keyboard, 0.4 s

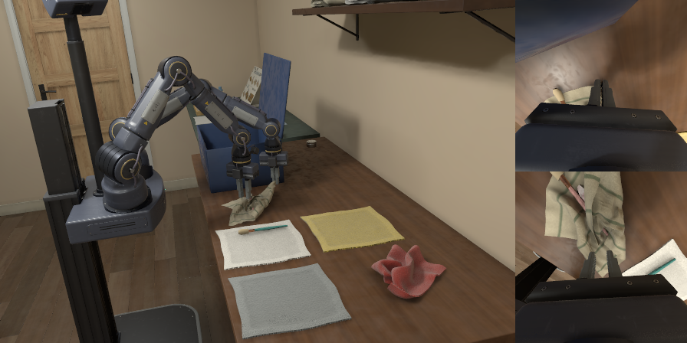R -98 633 1550, -1 100 0, 88 1 -48, 20. L 21 664 1746, 0 100 -1, 98 -1 -21, 2. Base. Camera 711, -3 33 94, 100 8 0

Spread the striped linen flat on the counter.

R> a1 f8 w3 q7 x3 L> x1
